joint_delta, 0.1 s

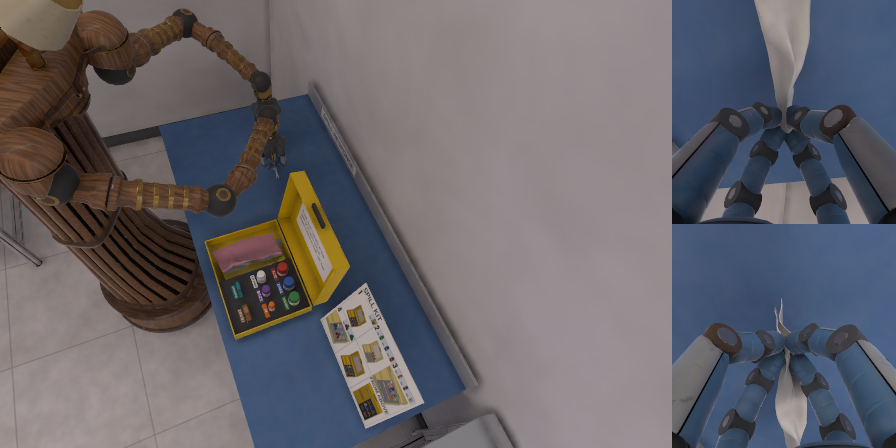R joints -9 68 -82 75 63 -92 -65, 607 265 962, 6 -2 -100, -83 56 -6, 13, tips 0 -13 177, 14 1 177, 0 20 175, -12 0 176. L joints 82 77 -103 118 65 -85 95, 554 469 965, 8 9 -99, -55 -83 -12, 3, tips 0 13 180, 13 -2 181, 0 -10 181, -14 -2 181. Torso joints 434. Base. Camera 793 -830 2392, 6 50 -86, 99 7 11

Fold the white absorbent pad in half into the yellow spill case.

R541479495573495471588487t500502499i495498497m500498499r503500498 L484502494511503504466497t500490495i485502492m500514492r514502492 T501 B500500500
